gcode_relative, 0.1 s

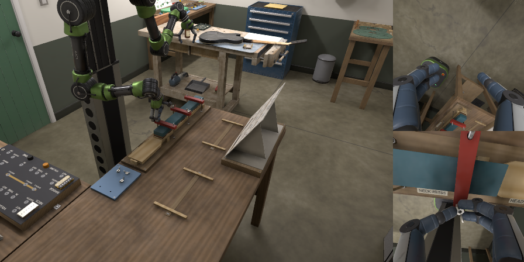R 337 -56 964, -3 0 -100, 22 -98 -1, 4, tips 0 -11 129, 12 8 130, -12 12 131. L 78 700 1147, 0 0 -100, 87 50 0, 71, tips 0 45 145, 12 -43 146, -12 -44 146. Base. Camera 1129 -1088 1787, -39 72 -57, 88 48 2

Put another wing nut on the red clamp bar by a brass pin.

T1 G91 G1 X0.0 Y0.0 Z0.0 A-0.1 B0.2 C-3.9 S0.0
